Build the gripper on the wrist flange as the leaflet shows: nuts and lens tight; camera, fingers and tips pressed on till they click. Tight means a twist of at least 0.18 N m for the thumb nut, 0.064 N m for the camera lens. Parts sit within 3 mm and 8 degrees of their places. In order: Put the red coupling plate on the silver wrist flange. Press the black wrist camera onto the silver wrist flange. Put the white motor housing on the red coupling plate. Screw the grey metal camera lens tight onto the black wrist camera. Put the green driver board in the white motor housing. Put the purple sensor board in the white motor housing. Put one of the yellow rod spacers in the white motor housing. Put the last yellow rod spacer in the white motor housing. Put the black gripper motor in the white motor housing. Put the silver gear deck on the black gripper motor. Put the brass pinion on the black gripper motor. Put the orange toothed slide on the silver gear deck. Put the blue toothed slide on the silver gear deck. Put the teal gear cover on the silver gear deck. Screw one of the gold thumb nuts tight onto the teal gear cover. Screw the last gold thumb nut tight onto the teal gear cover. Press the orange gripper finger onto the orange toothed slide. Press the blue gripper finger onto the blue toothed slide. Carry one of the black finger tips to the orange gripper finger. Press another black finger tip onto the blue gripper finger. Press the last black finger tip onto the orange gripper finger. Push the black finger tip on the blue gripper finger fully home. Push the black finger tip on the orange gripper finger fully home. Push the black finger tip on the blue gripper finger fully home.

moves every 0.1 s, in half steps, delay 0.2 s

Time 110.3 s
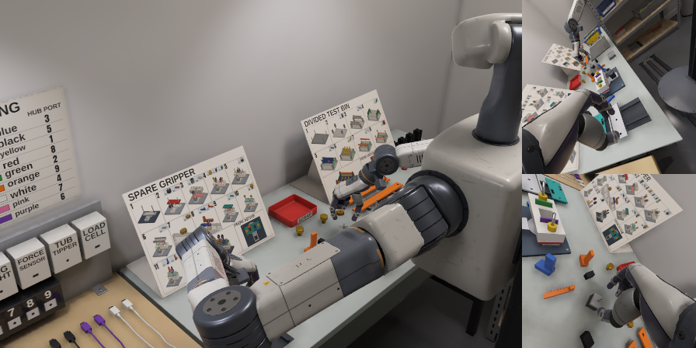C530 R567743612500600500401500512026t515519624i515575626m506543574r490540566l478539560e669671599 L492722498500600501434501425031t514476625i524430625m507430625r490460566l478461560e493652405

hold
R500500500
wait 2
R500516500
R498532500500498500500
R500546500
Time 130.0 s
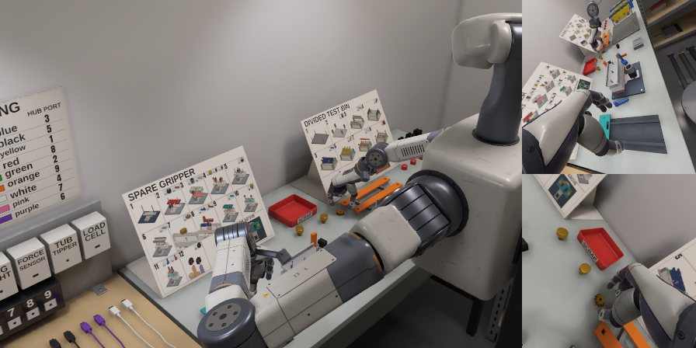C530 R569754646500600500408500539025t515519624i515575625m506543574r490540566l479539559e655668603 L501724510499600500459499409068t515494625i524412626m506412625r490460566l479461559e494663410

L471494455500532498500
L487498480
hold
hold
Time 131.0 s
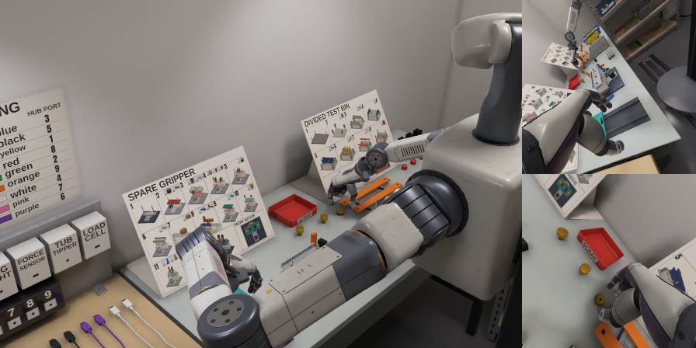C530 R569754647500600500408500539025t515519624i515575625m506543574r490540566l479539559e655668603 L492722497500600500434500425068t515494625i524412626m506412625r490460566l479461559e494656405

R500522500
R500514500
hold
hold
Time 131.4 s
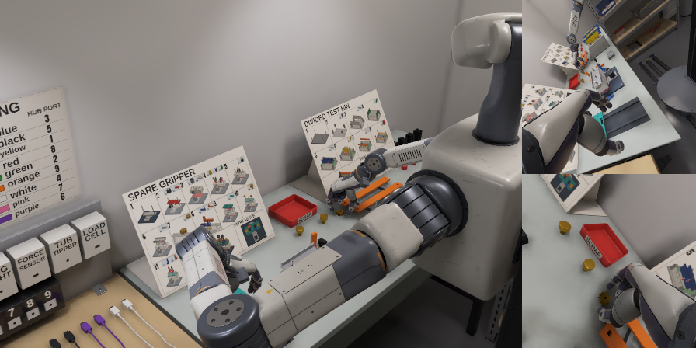C530 R569760647500600500407500538025t515519624i515575625m506543574r490540566l479539559e653671602 L492722497500600500434500424068t515494625i524412626m506412625r490460566l479461559e494656405

Ri500499500
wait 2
Rt500505500i500495500
hold
Ri500495500
Rt500504500i500494500
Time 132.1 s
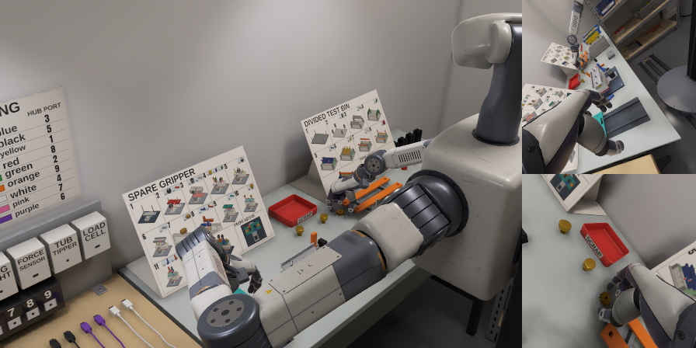C530 R569760647500600500407500538022t515521624i515573626m506543574r490540566l479539559e653672602 L492722497500600500434500424068t515494625i524412626m506412625r490460566l479461559e494656405

hold
Rt500503500i500494500
Rt500503500i500494499
Rt500504500i500493499
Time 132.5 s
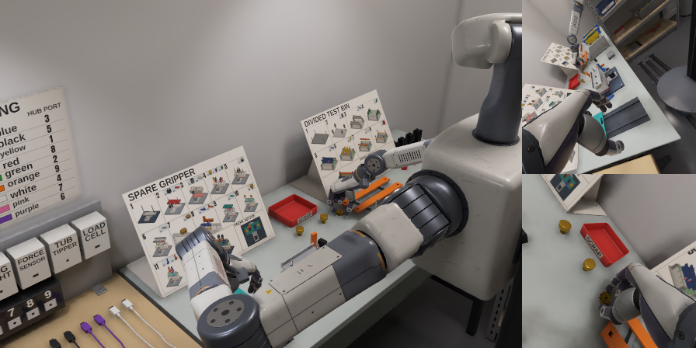C530 R569760647500600500407500538015t515526624i515568626m506543574r490540566l479539559e653672602 L492722497500600500434500424068t515494625i524412626m506412625r490460566l479461559e494656405

Ri500496500
Rt500504499i501495499
Rt501509497i502490497m500500497r500500497l500500498
Rt501514496i502485495l501500497
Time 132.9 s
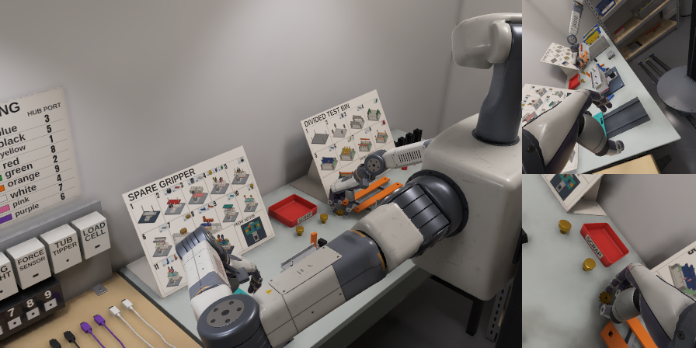C530 R569760647500600500407500538012t515527625i515565626m506543574r490540566l479539559e653672602 L492722497500600500434500424068t515494625i524412626m506412625r490460566l479461559e494656405

R500494500m500500497r500500497
R500480500m500500497r500500497l501501498
R494460492500496500500t501514496m500500497r500500497l501501498
R487444472500490500500m500500497l500500498 L500500500
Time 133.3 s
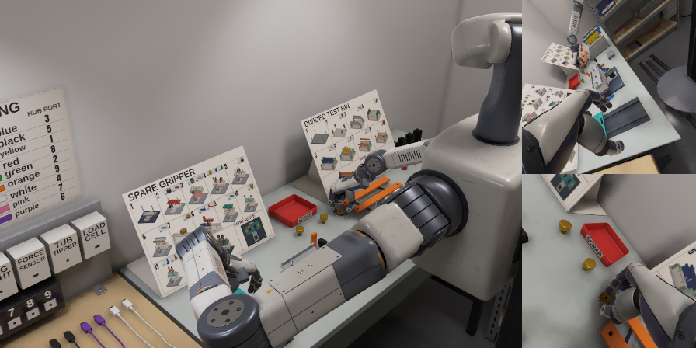C530 R569760646500600500407500538011t515528624i515563625m506543571r490540563l479539556e653672602 L492722497500600500434500424068t515494625i524412626m506412625r490460566l479461559e494656405

R476440441500484500500m500500497r500500497l500500498
R465444411500476500500
R456450391500468500500m500500497r500501497l500501498
R452458378498464500500e498484506
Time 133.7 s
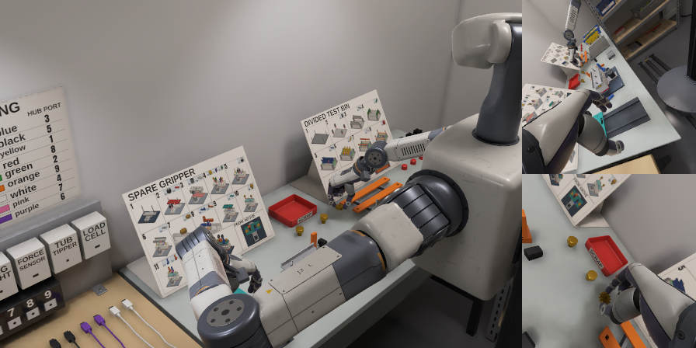C530 R566750640500600500405500531010t515528624i515563625m506543567r490540559l479540554e657667603 L492722497500600500434500424068t515494625i524412626m506412625r490460566l479461559e494656405

R450464376498464500500m500500497l500501498e486488508
R450464376498464500500m500501498r499501499e478494505
R450466376500464500500e474500503
R450464376500464500500e464500503
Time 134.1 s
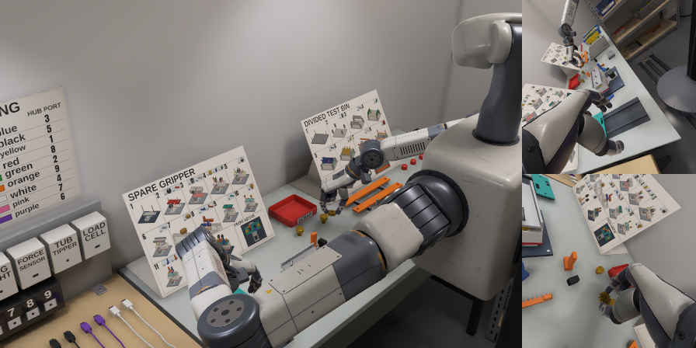C530 R557742617500600500400500509010t515528624i515563625m506543564r491541557l478541552e657664604 L492722497500600500434500424068t515494625i524412626m506412625r490460566l479461559e494656405

R450466374498464500500m500501499r500502499e454500503
R450464374498464500500
R450464374498464500500
R450466376500464500500
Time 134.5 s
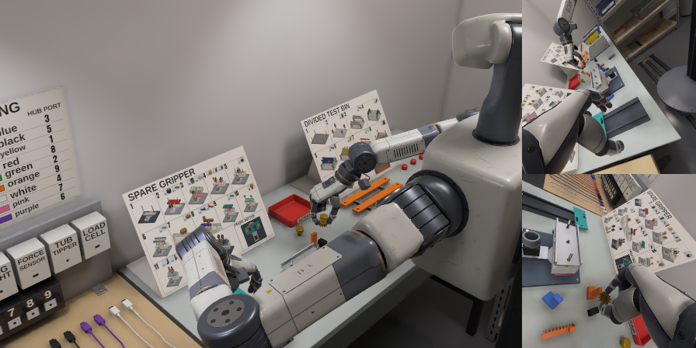C530 R547735594500600500401500485011t515528624i515563625m506545563r490543556l478541551e651664605 L492722497500600500434500424068t515494625i524412626m506412625r490460566l479461559e494656405

R452478382500464500500
R454500386500466500500e422514485
R463520409498474500500e434516484
R474528435498482500500e452518484
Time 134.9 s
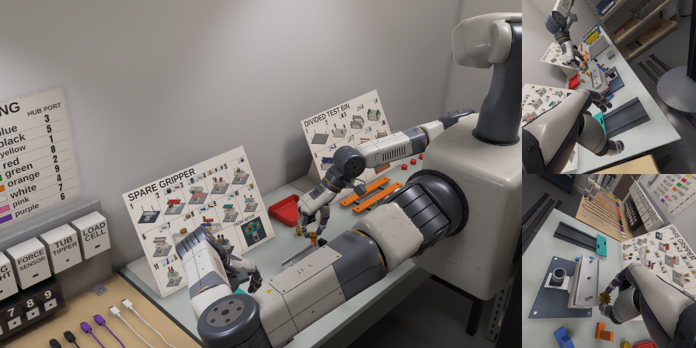C530 R538730570500600501407500462011t515528624i515563625m506545562r490543556l478541551e638665604 L492722497500600500434500424068t515494625i524412626m506412625r490460566l479461559e494656405

R487524468500490500500
R496516486
R500508498
hold
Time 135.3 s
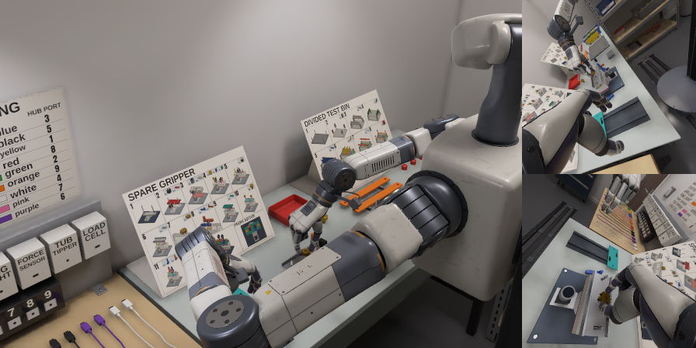C530 R533734559500600500412500452011t515528624i515563625m506545562r490543556l478541551e628668602 L492722497500600500434500424068t515494625i524412626m506412625r490460566l479461559e494657405

hold
hold
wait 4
R500502500498498498500
R498506500496498498500
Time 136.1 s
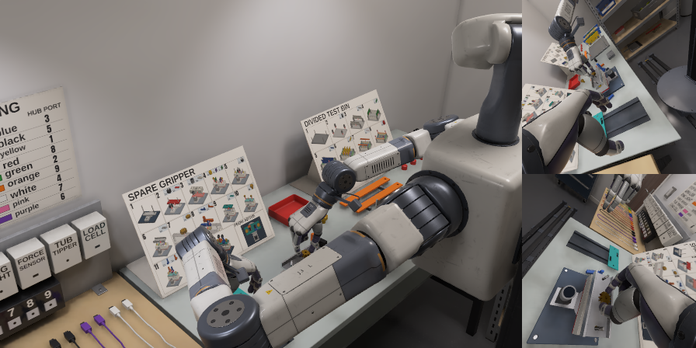C530 R533735559500600500412500452011t515528624i515563625m506545562r490543556l478541551e628669601 L492722497500600500434500424068t515494625i524412626m506412625r490460566l479461559e494656405

R498508500494498498500
R498510500
R500510500
R500508498
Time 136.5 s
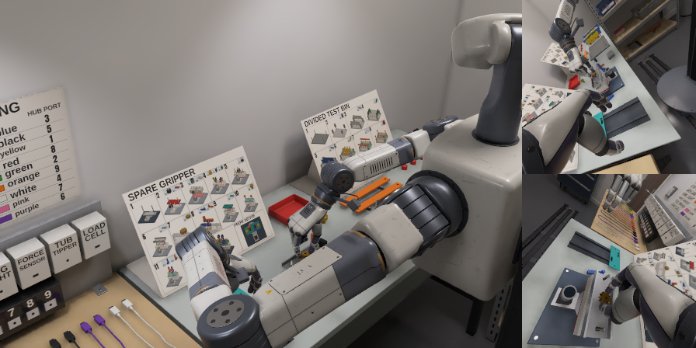C530 R533736559501600498413500451011t515528624i515563625m506545562r490543556l478541551e627669601 L492722497500600500434500424068t515494625i524412626m506412625r490460566l479461559e494656405

hold
R500502500
hold
hold
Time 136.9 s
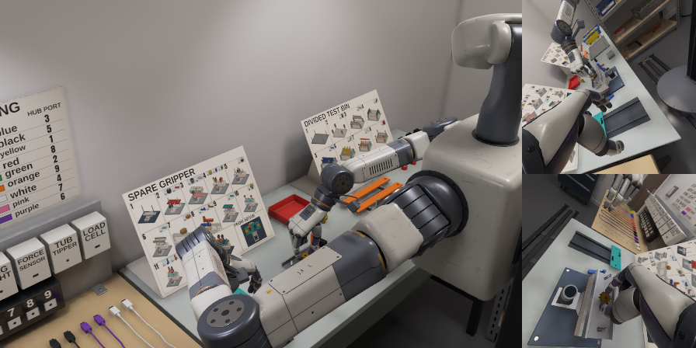C530 R533737559501600497413500451011t515528624i515563625m506545562r490543556l478541551e627670601 L492722497500600500434500424068t515494625i524412626m506412625r490460566l479461559e494657405

R500504500
R500508500
R500510500
R500508500
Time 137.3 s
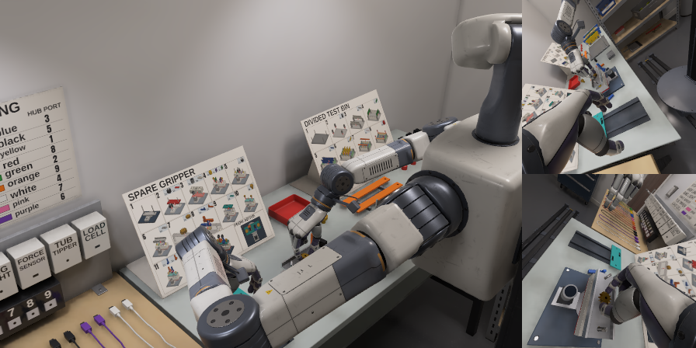C530 R533738559501600497413500451011t515528624i515563625m506545562r490543556l478541551e627670601 L492722497500600500434500424068t515494625i524412626m506412625r490460566l479461559e494657405

hold
hold
hold
Rt501507498i501493498
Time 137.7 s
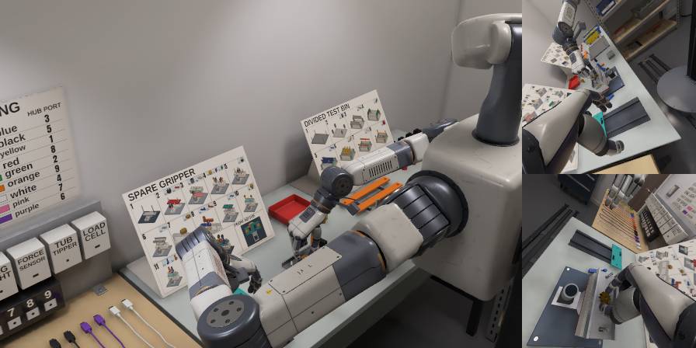C530 R533739559501600497413500451011t515528624i515563625m506545562r490543556l478541551e627671600 L492722497500600500434500424068t515494625i524412626m506412625r490460566l479461559e494657405

R500498500t501500500i500499500
Rt500498500i500502500
R500494500t500496500i500504500
R500478500t500493500i500508500m500500502r500499502l500499502
R502462502500502500500t500494500i500508500m500497504r500500504l501497503
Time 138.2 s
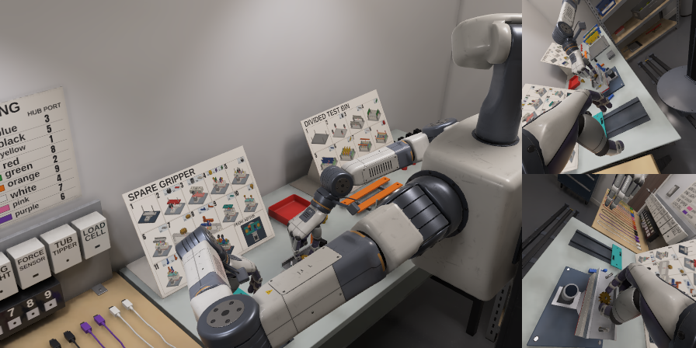C530 R533739559501600497413500451014t515526624i515564625m506545562r490543556l478541551e627671600 L492722497500600500434500424068t515494625i524412626m506412625r490460566l479461559e494657405

R510454510500510500500t500497500i500505500m500499508r500499505l500498505
R521458521500524500500m500498508r500497505l500499503
R543472539502548500500m500500506r500497504l500500502
R562488556502570500500m500500504r500498503l501500502
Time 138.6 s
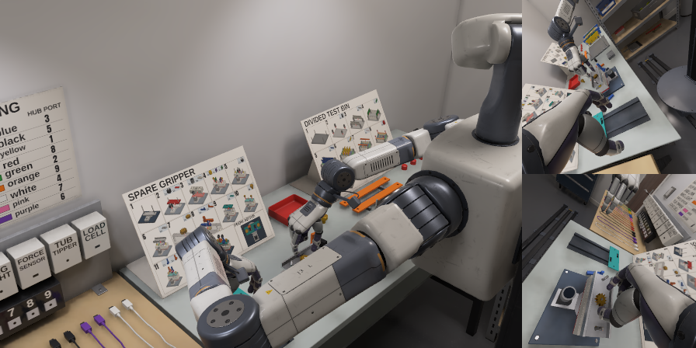C530 R533733559501600497412500453023t515520624i515572625m506543567r490543560l479539554e629669602 L492722497500600500434500424068t515494625i524412626m506412625r490460566l479461559e494656405

R576510568502584500500r500500502
R578522573502588500500m500501502r500500502
R578542573502590500500r500500502l500500502
R576558572502590500500r500500502
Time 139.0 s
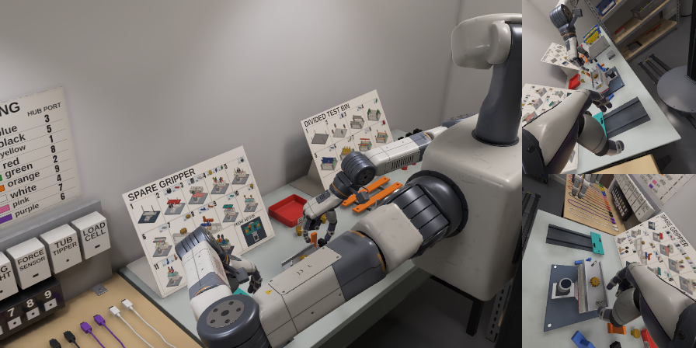C530 R544730569500600498400500491023t515520624i515573625m506543573r490540564l479539557e644669603 L492722497500600500434500424068t515494625i524412626m506412625r490460566l479461559e494656405

R576570570502590498500e559542468
R574572568502584498500l500500501e545536469
R562562558502570498500e529530475
R545548541502550498500e517524481
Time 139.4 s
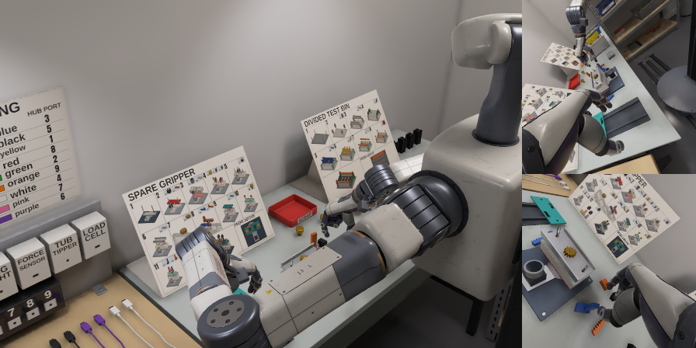C530 R558740582499600499412500547023t515520624i515573625m506544574r490540566l479539559e659677598 L492722497500600500434500424068t515494625i524412626m506412625r490460566l479461559e494656405

R521528521502528500500
R508516508
R500508500
R500504500500500498500
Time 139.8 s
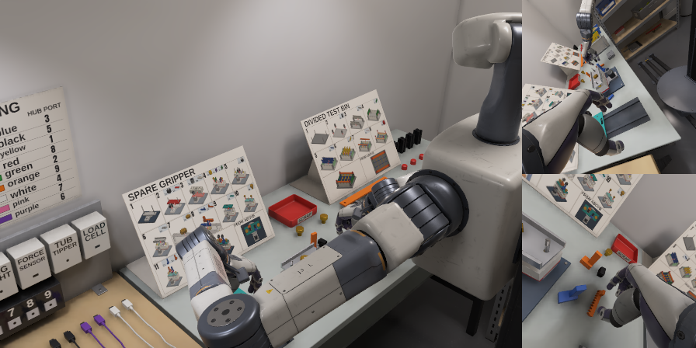C530 R568749591499600500434500576023t515520624i515573625m506544574r490540566l478539560e663681594 L492722497500600500434500424068t515494625i524412626m506412625r490460566l479461559e494656405

R500502498
hold
hold
Rt500488500i500513500
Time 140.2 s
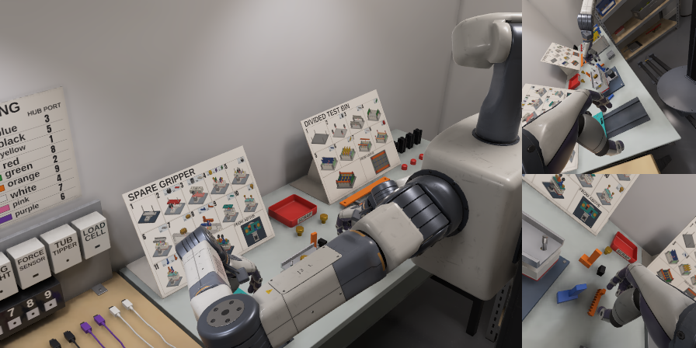C530 R568750591500600500435500576023t515520624i515573625m506544574r490540566l478539560e663682594 L492722497500600500434500424068t515494625i524412626m506412625r490460566l479461559e494656405

Rt500481500i500519500
hold
hold
Rt500497500
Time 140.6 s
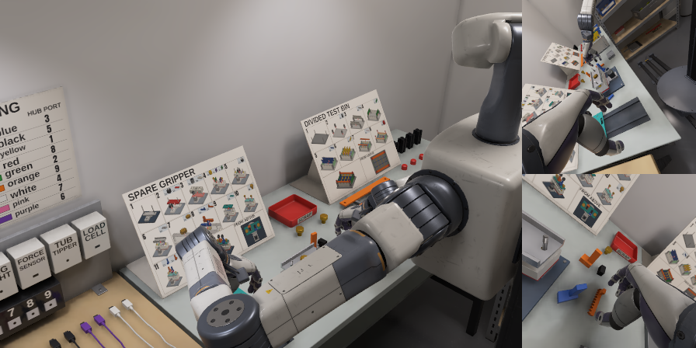C530 R568750591500600500435500576043t515507624i515587626m506544574r490540566l478539560e663682594 L492722497500600500434500424068t515494625i524412626m506412625r490460566l479461559e494656405

hold
R500508500
R500522498
R500540498
R500550498
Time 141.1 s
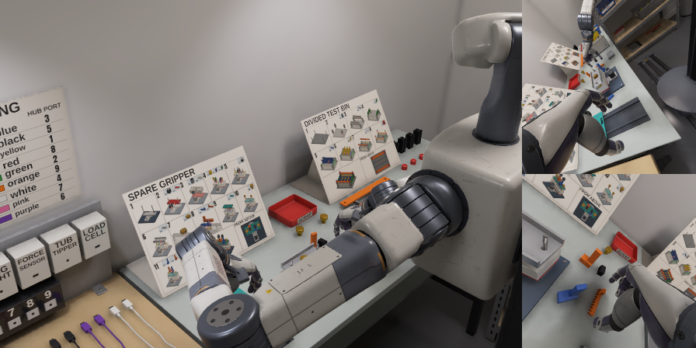C530 R568750591500600500435500576051t515502624i515592625m506544574r490540566l478539560e663682594 L492722497500600500434500424068t515494625i524412626m506412625r490460566l479461559e494656405

R500546500
R500530500
R500516500
hold
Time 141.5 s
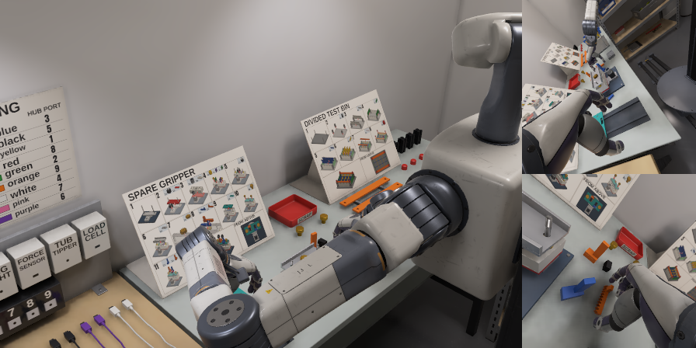C530 R568758591500600500435500576051t515502624i515592625m506544574r490540566l478539560e662686591 L492722497500600500434500424068t515494625i524412626m506412625r490460566l479461559e494656405

hold
hold
Rt500506500i500495500
hold
Rt500506500i500495500
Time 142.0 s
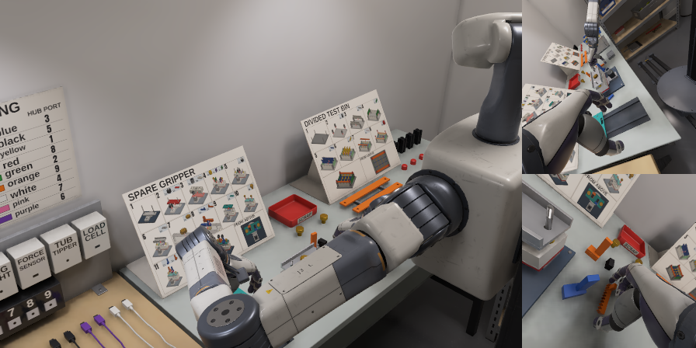C530 R568760591500600500435500576051t515502624i515592625m506544574r490540566l478539560e662686591 L492722497500600500434500424068t515494625i524412626m506412625r490460566l479461559e494656405

Rt500505500i500495500
Rt500505500i500494500
Rt500505500
Rt500501500i500498500
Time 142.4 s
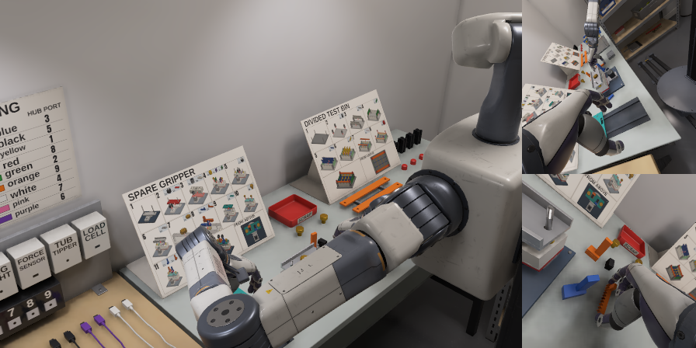C530 R568760591500600500435500576041t515509624i515586625m506544574r490540566l478539560e662686591 L492722497500600500434500424068t515494625i524412626m506412625r490460566l479461559e494656405

Rt500507500i500492500m500500499r500501499l500500499
Rt501514499i501486499m500500497r500500497l501500497
Rt501518498i501482498
R500492500m500500497r500500497l501501497
R500478500t501518498i502481498m500500497r500500497l501501497
R492454496500490500500m500500497r500500497
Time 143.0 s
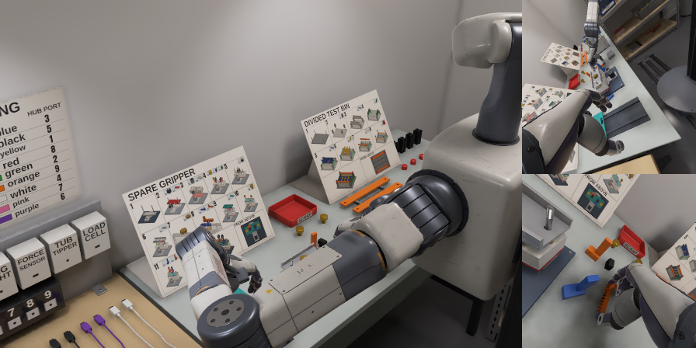C530 R568760591500600500435500576038t515511624i515584625m506544572r490540564l479539557e662686591 L492722497500600500434500424068t515494625i524412626m506412625r490460566l479461559e494656405

R480430485500476500500m500500497r500500497l500500498e499464528
R465414475500456500500m500500497r500500497l500500498
R449408460498436500500
R440418452498422500500m500500497r500501497l500501498
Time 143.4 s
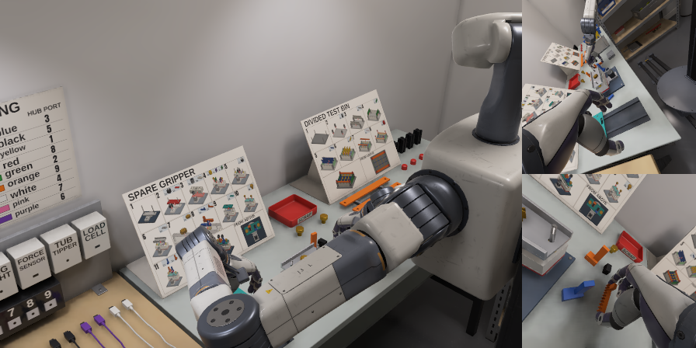C530 R566753590500600500430500572038t515511624i515583625m506544568r490540561l479540554e662683593 L492722497500600500434500424068t515494625i524412626m506412625r490460566l479461559e494656405

R432432448500414500500
R430444446500412500500m500500497
R428452446498412500500e425444532
R428462446498412500500m500501498r499501499l500501499
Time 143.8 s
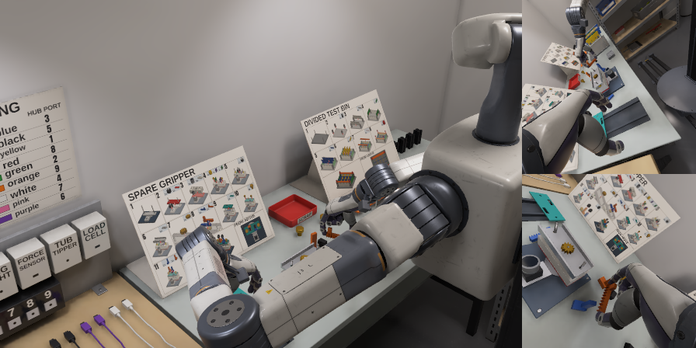C530 R556737582500600500406500533038t515511624i515583625m506544565r491541557l479540552e657674600 L492722497500600500434500424068t515494625i524412626m506412625r490460566l479461559e494656405

R428472448498412500500
R430490448498414500500
R434504450498418502500t502518498r500502499
R445518456500430502500
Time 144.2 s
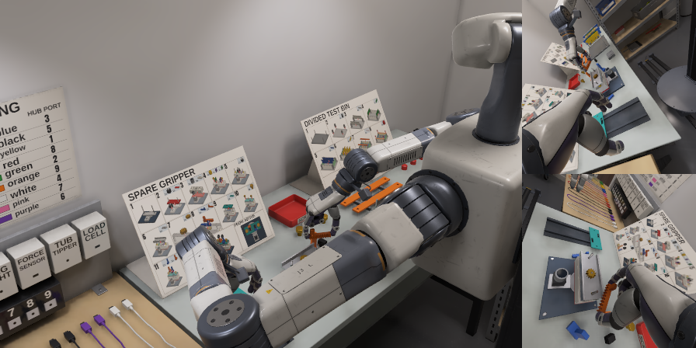C530 R542730571501600501403501476038t515511624i515583625m506545563r490542556l478541551e641664605 L492722497500600500434500424068t515494625i524412626m506412625r490460566l479461559e494656405

R461528469500448502500
R477526481500470500500
R490520492
R498508498
